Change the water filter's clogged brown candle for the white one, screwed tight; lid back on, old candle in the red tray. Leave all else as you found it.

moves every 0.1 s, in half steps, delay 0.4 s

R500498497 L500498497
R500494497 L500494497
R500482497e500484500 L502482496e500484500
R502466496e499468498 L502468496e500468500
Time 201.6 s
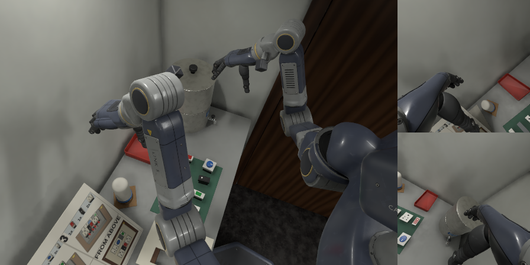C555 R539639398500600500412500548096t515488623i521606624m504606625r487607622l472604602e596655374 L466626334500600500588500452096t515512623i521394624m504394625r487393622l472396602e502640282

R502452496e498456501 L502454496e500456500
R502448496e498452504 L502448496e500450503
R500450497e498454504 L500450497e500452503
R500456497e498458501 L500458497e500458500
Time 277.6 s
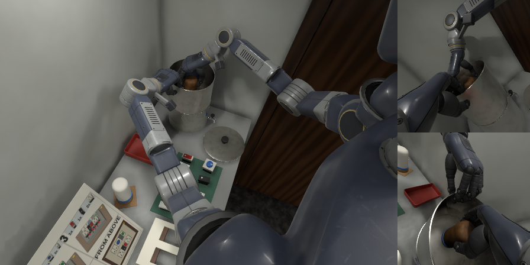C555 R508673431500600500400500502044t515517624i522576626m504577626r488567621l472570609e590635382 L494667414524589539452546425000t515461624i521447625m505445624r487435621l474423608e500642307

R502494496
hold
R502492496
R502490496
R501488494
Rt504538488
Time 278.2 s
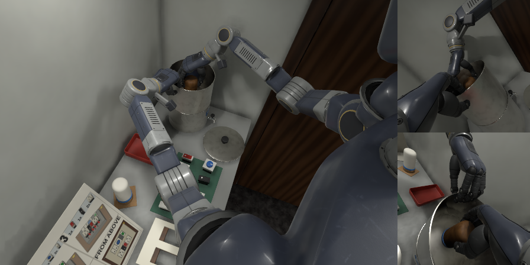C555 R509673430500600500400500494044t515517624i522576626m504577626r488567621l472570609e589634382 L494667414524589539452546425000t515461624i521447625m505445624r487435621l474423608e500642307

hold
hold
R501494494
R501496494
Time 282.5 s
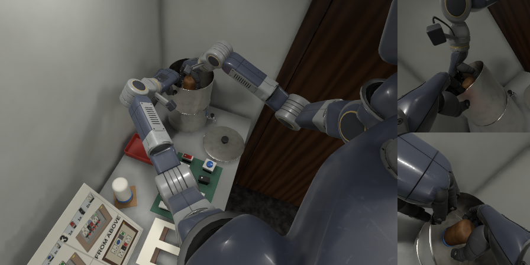C555 R508673431500600500443500582074t515503624i521591625m504591625r487591622l472592608e590645374 L494667414524589540453546425000t515461624i520446625m504445624r488435620l473423609e500642307

R499500498500538500500
R502500499500538500500
R500500500500536500500
R499500498502536499500
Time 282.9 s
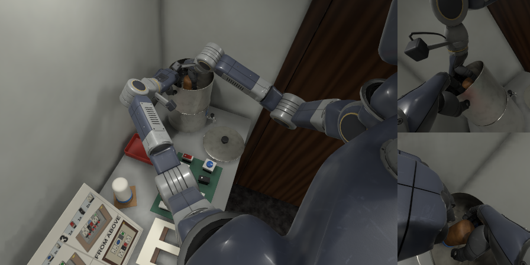C555 R507673431500600500470500595074t515503624i521591625m504591625r487591622l472592608e585644374 L494667414524589539453546425000t515461624i520446625m504445624r488435620l473423609e500643307

R499498498502530499500
R500498497500520500500 Lt504477490i500508497r499504499l499503500
R500498497500510500500
hold
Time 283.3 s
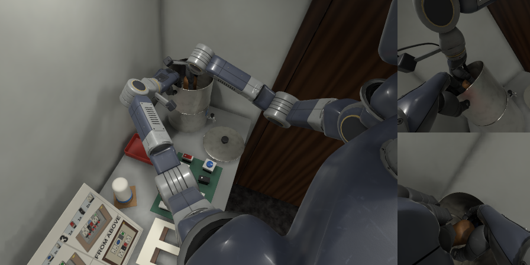C555 R508673432500600500498500600074t515503624i521591625m504591625r487591622l472592608e579642374 L494667414524589540453546425000t515461624i520446625m504445624r488435620l473423609e500643307

hold
hold
Rt500506500i500496500m500495500r500495500l500495501
hold
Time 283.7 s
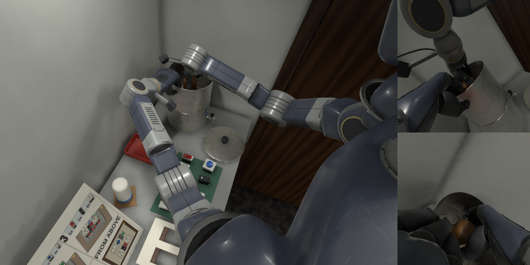C555 R508673432500600500511500599074t515503624i521591625m504591625r487591622l472592608e575641374 L494667414524589540453546425000t515461624i521447625m504445624r487435620l473423609e500643307

Rt500506500i500496500m500495500r500495500l500496500
Rt500505500i500496500m500495500r500495500l500501499
Rt500505500i500495500m500495500r500495500
Rt500505500i500496500m500495500r500495500l499503498
Rt500504500i500495500m500495500r500495500l499503498
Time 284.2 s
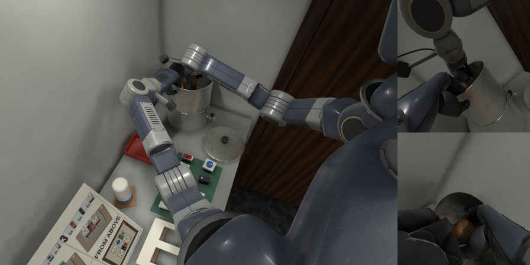C555 R508673432500600500511500599065t515508624i521587625m504587625r487587622l473584611e575641374 L494667414524589539453546425000t515461624i521447625m504445624r487435620l473423609e500643307

Rt500504500i500495500m500495500r500495500l499503498
Rt500504500i500495500m500495500r500495500l499508498
Rt500499500i500495500m500495500r500495500
Rt500507499m500498499
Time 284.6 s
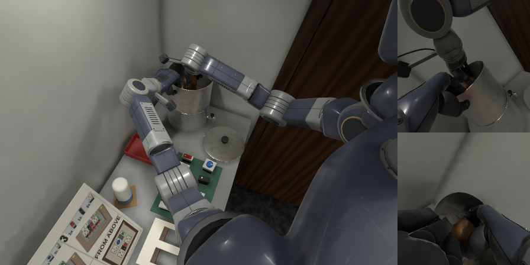C555 R508673432500600500511500599053t515513624i521582625m504581625r487581622l474583611e575641374 L494667414524589539453546425000t515461624i521447625m504445624r487435620l473423609e500643307

Rt501523495i500489498m501495498l500501500
Rt503537489i500482496m501491497
Rt503539488i500480495m501489497
Rt503538488i499477495m500487497r500497500l500499500
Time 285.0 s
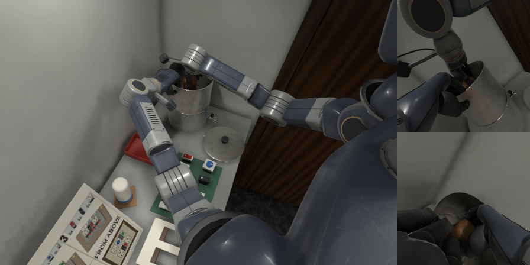C555 R508673432500600500511500599049t515514624i521578626m504577626r487575622l473589609e575641374 L494667414524589539453546425000t515461624i521447625m504445624r487435620l473423609e500643307

Rm500486497
Rl500499500
Rl500498500
hold
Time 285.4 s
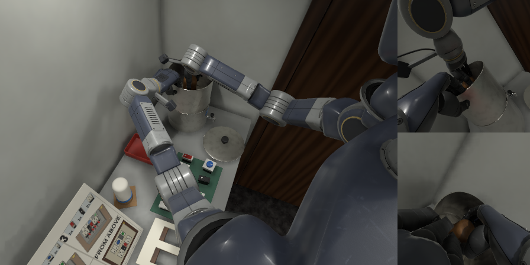C555 R508673432500600500511500599045t516518624i521578625m504577625r487573622l473589609e575641374 L494667414524589540453546425000t515461624i521447625m504445624r487435620l473423609e500643307

hold
R502498499
Rl500499500
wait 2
R502496499500494500500t503538487l500499500
R502496499500484500500
R502496499500472500500e522502506
R500496497500464500500
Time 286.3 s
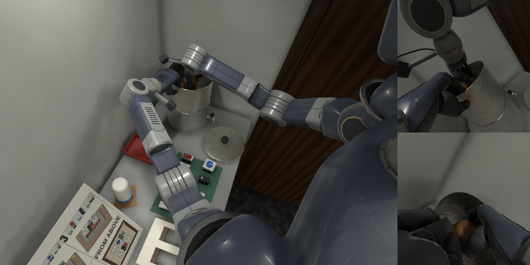C555 R508673432500600500511500599045t515518624i521578625m503577625r487571622l473585609e575641374 L494667414524589540453546425000t515461624i521447625m504445624r487435620l473423609e500643307

R502496496500462500500l500499500
R501496494500462500500
R501496494500460500500
R502494493500460500500
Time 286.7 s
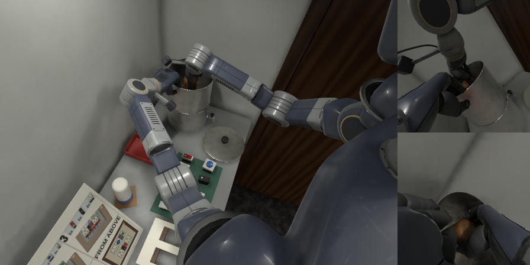C555 R508673432500600500496500600044t516518624i521578625m503577625r487571622l473584609e578641374 L494667414524589539453546425000t515461624i521447625m504445624r487435620l473423609e500642307

R502496493500460500500
R502494493500462500500
R502494493500462500500e522496508
R501494494500460500500
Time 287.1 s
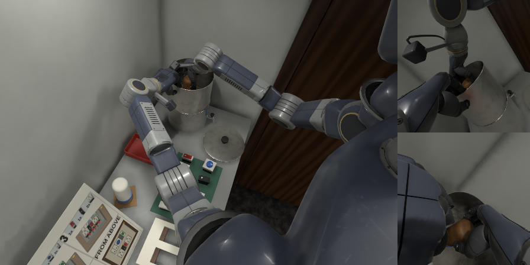C555 R508673432500600500467500595044t517519624i521578626m503577626r487571622l473583609e584644374 L494667414524589539453546425000t515461624i521447625m504445624r487435620l473423609e500642307

R501494494498460501500
R501494494498460501500t501536488l500499500
R503492495500460500500
R503492495500460500500
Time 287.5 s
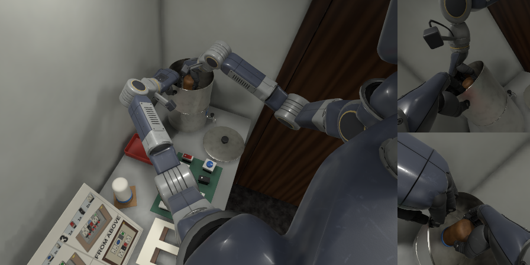C555 R508673431501600500442500582044t517519624i521579626m503578626r487571622l473583609e590644374 L494667414524589539453546425000t515461624i521447625m504445624r487435620l473423609e500642307

R502492493500462500500
R502492493500462500500 Lt504476490i499507498m501512493r501505498
R503492495498460501500
R503492495498460501500t502536488i500475494m502484495l500499500
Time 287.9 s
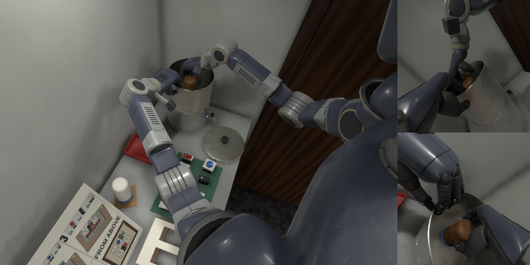C555 R508673431500600500421500561044t516520624i521579626m503578626r487571622l473582609e593643375 L494667414524589539453546425000t515461624i521447625m504445624r487435620l473423609e500643307

R503492495500460500500
R502492493500460500500
R502492493500460500500
R504490492499462498500
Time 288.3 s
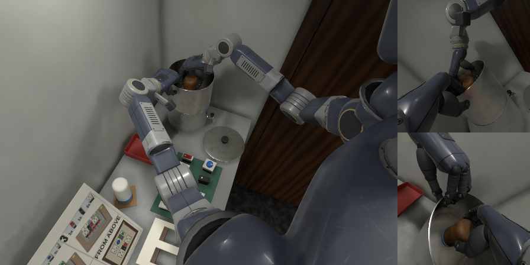C555 R509673431500600500407500536044t515520624i521579626m503578626r487571622l472582609e594641377 L494667414524589539453546425000t515461624i521447625m505445624r488435620l473423609e500643307

R502490493499470498500
R502492493500478500500
R499492493500486500500t506535488i498475494l500499500
hold
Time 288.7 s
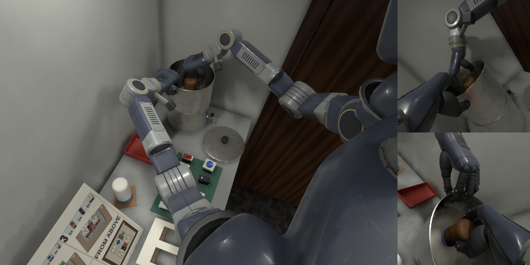C555 R509673431500600501400500508044t513520624i522579626m504580626r487571622l472581609e592637380 L494667414524589539453546425000t515461624i521447625m505445624r488435620l474423609e500643307

hold
Rt505527493i499481497m500487497l500499500
Rt502509498i500493499m500495499l501500500
Rt500499500i500501500m500501500r500501500l500501500
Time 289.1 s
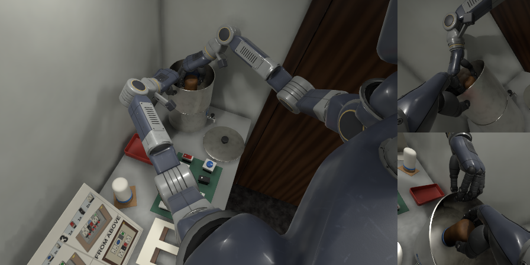C555 R509673431501600500400501494044t513520624i521579626m504579626r487571622l472581609e590634382 L494667414524589539453546425000t515461624i521447625m505445624r488435620l474423609e500643307

R501494494t500498500i500502500m501502500r500503500l500503500
Rt500497500i500503500m501503500r500504500l500504500
Rt500496500i500503500m501503500r500504500l500502500
Rt501486500i500511499m500510499r501513500l500508499
Rt502486500i500512499m500513498r501515500l500509498
Ri500507500m500509499r500516499l500506499 Li500508496r500504498
Rt501496500i500499500m500499500r500507499l500501500
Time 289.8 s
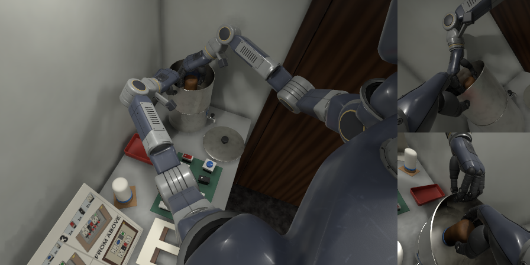C555 R510672431501600500400501494051t513518624i521583626m504583626r487574622l472583609e590634383 L495667414524589539453546425000t515461624i521447625m505445624r488435620l474423609e500642307

Ri500496500l501500500
Rm500496500r500499500l500501500
Li499507498r500503499
hold
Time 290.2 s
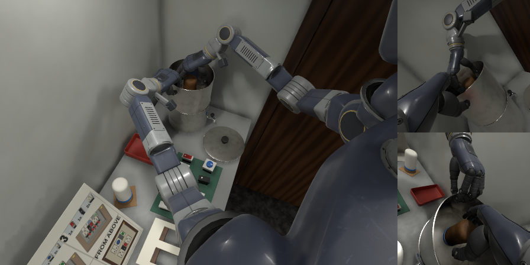C555 R510672430501600500400501494077t514504624i521595625m504596625r488590622l472592608e590634383 L494667414524589539453546425000t515461624i521447625m505445624r488435620l473423609e500642307

hold
hold
hold
R499498496
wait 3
R498498497500508500500e506500501
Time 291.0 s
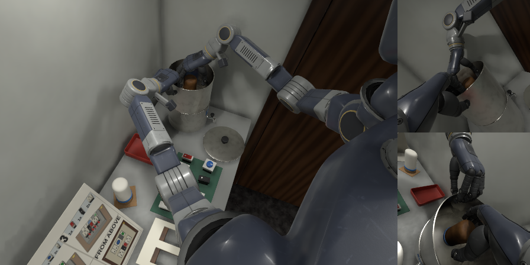C555 R510672430501600500400501494074t515502624i521591625m504591625r488591621l472592608e590634383 L494667414524589539453546425000t515461624i522446625m505445624r488435620l474423609e500642307

R498498497500518500500e510504497
R499500498500528500500
R496500498500534500500
R496498498501538502500
R497498500501538502500
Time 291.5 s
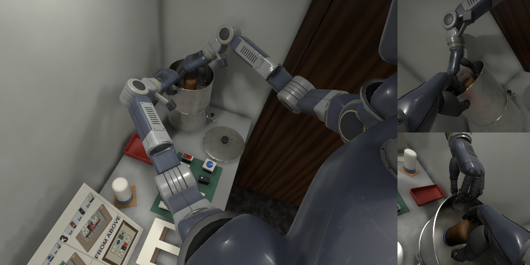C555 R509672430501600500400501496074t515502624i521591625m504591625r488591621l472592608e590634383 L494667414524589539453546425000t515461624i522446625m505445624r488435620l474423609e500643307

R497500500500538500500
R496500498500538500500
R498500497502538499500
R498498497502538499500
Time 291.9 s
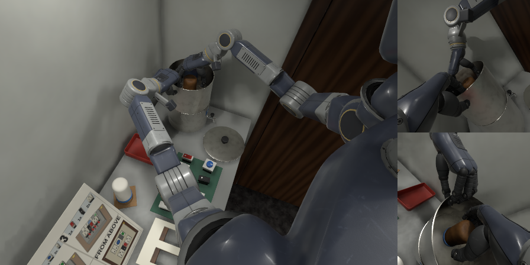C555 R509672430500600500402500520074t515502624i521591625m504591625r488591621l472592608e593638380 L494667414524589539453546425000t515461624i522446625m505445624r488435620l474423609e500642307

R496498498500538500500 Lt504477490i499508497l500503500
R497500500500538500500
R499500498500538500500e492502499
R498500497500538500500
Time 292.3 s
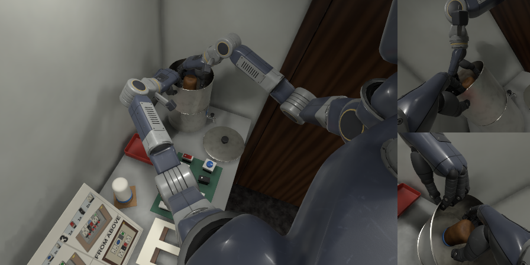C555 R508672431500600500412500548074t515502624i521591625m504591625r488591621l472592608e594641377 L494667414524589539453546425000t515461624i522446625m505445624r488435620l474423609e500642307

R497500500502538499500
R497500500502538499500
R496500498500538500500
R497498500500538500500
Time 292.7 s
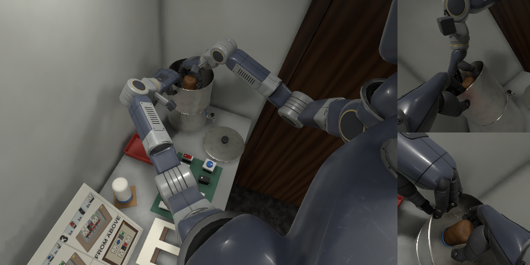C555 R508673431500600500430500571074t515502624i521591625m504591625r488591621l472592608e592643375 L494667414524589539453546425000t516461624i522446625m505445624r488435620l474423609e500642307

R499498498500538500500
R499498498500536500500
R499500498500536500500
R500500500502538499500
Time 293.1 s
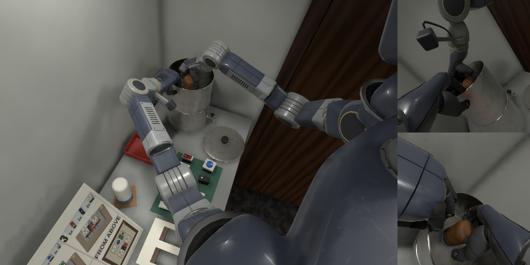C555 R507673431500600500453500588074t515502624i521591625m504591625r488591621l472592608e588643375 L494667414524589539453546425000t516461624i522446625m505445624r488435620l474423609e500642307

R499498498502538499500
R499498498500536500500
R499500498500530500500
R499500498502522499500
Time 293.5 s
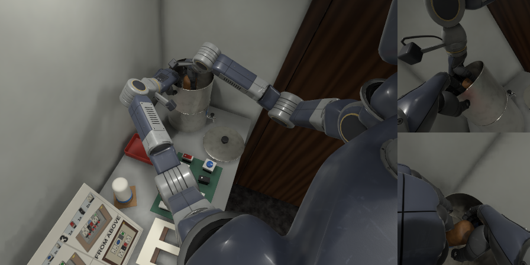C555 R507673432500600500480500598074t515502624i521591625m504591625r488591621l472592608e583643374 L494667414524589539453546425000t516461624i522446625m505445624r488435620l474423609e500642307

R499500498e488488507
hold
R500498497500500500500
R500498497
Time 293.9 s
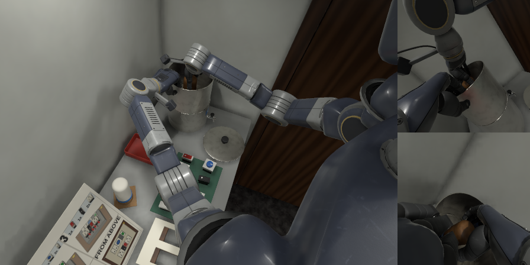C555 R507673432500600500506500600074t515502624i521591625m504591625r488591621l472592608e576641374 L494667414524589539453546425000t516461624i522446625m505445624r488435620l474423609e500642307

Rt500505500i500495500m500496500r500495500l500495501
Rt500506500i500494500m500495500r500494500
Rt500506500i500494500m500495500r500495500l500496500
Rt500506500i500494500m500495500r500495500l499500499
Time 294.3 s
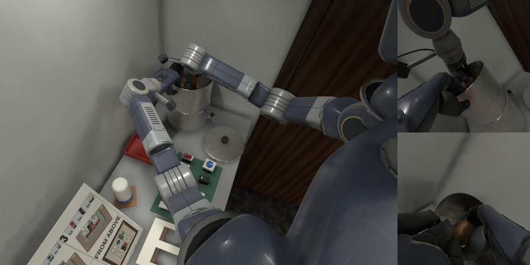C555 R507673432500600500511500599074t515502624i521591625m504591625r488591621l472592608e575639375 L494667414524589539453546425000t516461624i522446625m505445624r488435620l474423609e500642307

Rt500505500i500494500m500495500r500495500l499502499
Rt500505500i500495500m500495500r500495500l499503498
Rt500505500i500495500m500495500r500495500l499504498
Rt500504500i500495500m500495500r500495500l499504498
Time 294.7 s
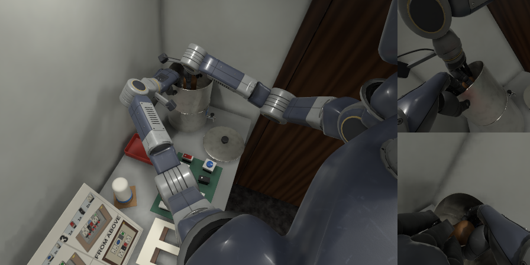C555 R507673432500600500511500599062t515508624i521584625m504586625r488586621l473583611e575639375 L494667414524589539453546425000t516461624i522446625m505445624r488435620l474423609e500642307

Rt500504500i500499500m500495500r500495500l499508498 Li499509496
Rt500499500i500501500m500495500r500495500
Rt501507500i500496500m500499500
Rt502523496i499487498m500495499l500501500
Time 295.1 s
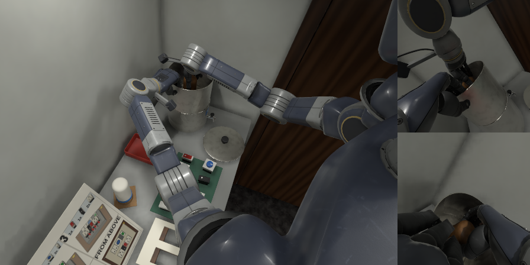C555 R507673432500600500511500599051t515514624i521578625m504580625r488580621l473582611e575639375 L494667414524589539453546425000t516461624i522446625m505445624r488435620l474423609e500642307

Rt503537490i499481496m500491497
Rt503539488i499479495m500489497l500499500
Rt503539487i499477495m500487497r500498500l500499500
Rr500497500l500499500
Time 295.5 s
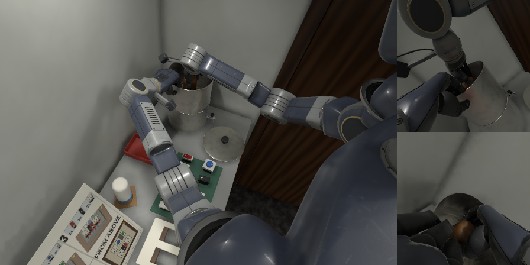C555 R507673432500600500511500599048t515515624i521577625m504578626r488574621l472590609e575639375 L494667414524589539453546425000t516461624i522447625m505445624r488435620l474423609e500642307

Rl500498500
hold
hold
R500498500500492500500l500498500
R502498499500484500500
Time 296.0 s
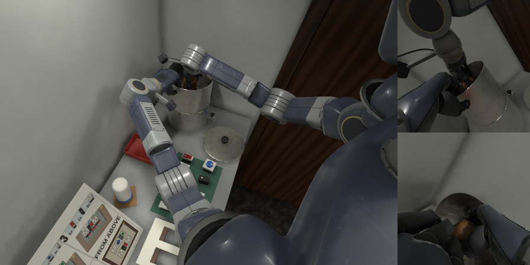C555 R507673432500600500511500599045t515518624i521577625m504577625r488572621l472588609e575639375 L494667414524589539453546425000t516461624i522447625m505445624r488435620l474423609e500642307

R502496499500474500500
R503496498500466500500
R503496498500462500500i500476494m501486496l500499500
R502494496500460500500
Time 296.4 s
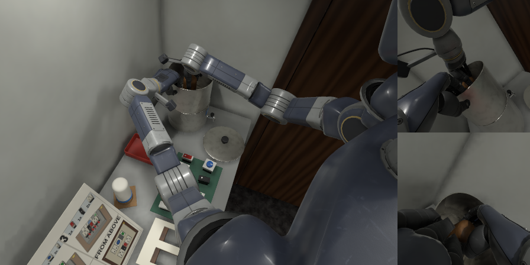C555 R507673432500600500507500600045t515518624i521577626m503578625r488570621l472585609e576640375 L494667414524589539453546425000t516461624i522446625m505445624r488435620l474423609e500642307

R502494496500460500500
R503494495500462500500
R502494493500462500500t502537487l500499500
R502494493500460500500
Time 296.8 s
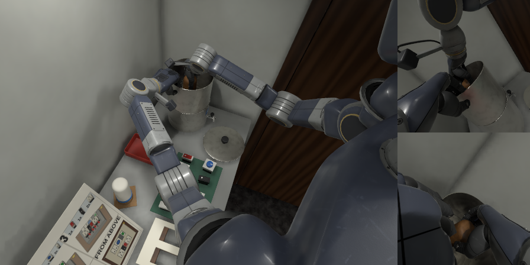C555 R507673432500600500482500598045t516518624i522578626m504578626r488570621l473584609e581642374 L494667414524589539453546425000t516461624i522446625m505445624r488435620l474423609e500642307

R502494496500460500500e521494511
R502494496499462498500
R501494494499462498500
R501492494498460501500
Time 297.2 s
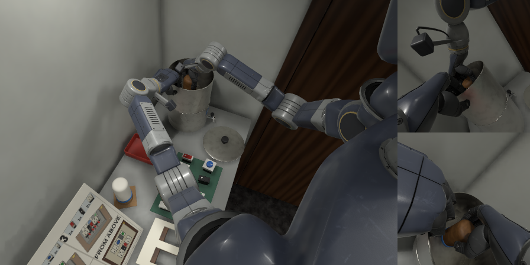C555 R508673431500600501454500589045t515519624i522578626m504578626r488570621l473583609e587644374 L494667414524589539453546425000t516461624i522447625m505445624r488435620l474423609e500643307

R502494493498460501500
R502494493500462500500
R502492493500462500500
R503492495499460498500
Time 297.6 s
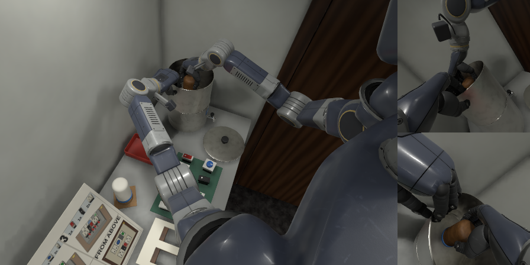C555 R508673431501600501431500572045t515519624i522578626m504578626r488570621l472582609e591643375 L494667414524589539453546425000t516461624i522447625m505445624r488435620l474423609e500643307

R503492495499460498500
R502492493500462500500
R502492496500462500500
R502492496497460500500
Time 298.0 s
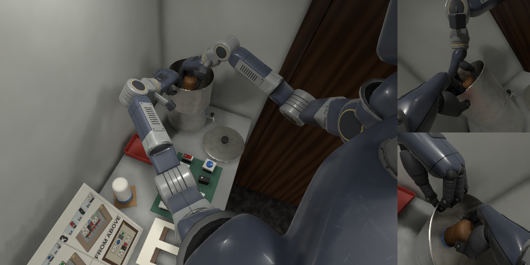C555 R508673431500600501413500549044t514519624i522578626m504579626r488571621l472582609e594642377 L494667414524589539453546425000t516461624i522447625m505445624r488435620l474423609e500643307

R503492495499460498500 Li499507497r500503499l498503500
R503490495500462500500t505536488i498475494m501484496l500499500
R503490495500470500500r500495499
R502490493500478500500
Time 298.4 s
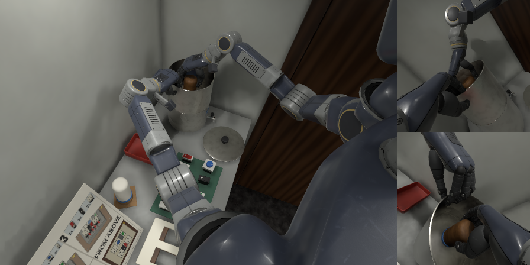C555 R508673431500600500403500522044t514519624i522578626m504579626r488571621l472582609e593639379 L494667414524589539453546425000t516461624i522447625m505445624r488435620l474423609e500643307

R502490493500486500500
hold
Rr500498500l500499500
hold
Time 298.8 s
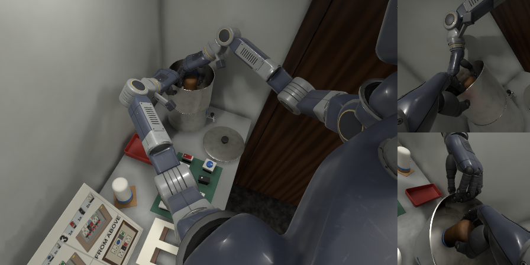C555 R509673431500600500400500500045t513519624i521578626m504579626r488570621l472581609e591635382 L494667414525589539453546425000t516461624i522447625m505445624r488435620l474423608e500643307

Rt504528492i499480496m501488497r500499500
Rt501510498i500493499m500496499
Rt500499500i500501500m500501500r500501500l500502500
Rt500498500i500502500m500502500r500502500l500503500
Rt500497500i500503500m500503500r500503500l500503500
Rt500496500i500503500m500503500r500504499l500505500
Rt501487500i500511500m500511499r501512500l501508499
Rt502487500m500512499r501521499l501509498
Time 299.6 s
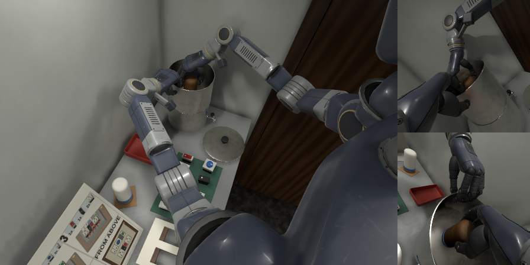C555 R509672431500600500400500494047t513518624i521579626m504580626r487570622l472581609e590634383 L494667414524589539453546425000t516461624i522447625m505445624r488435620l474423608e500643307

Ri500506499m500507499r501517500l501504499
Rm500499500r500507500l500501500
Rr500499500
hold
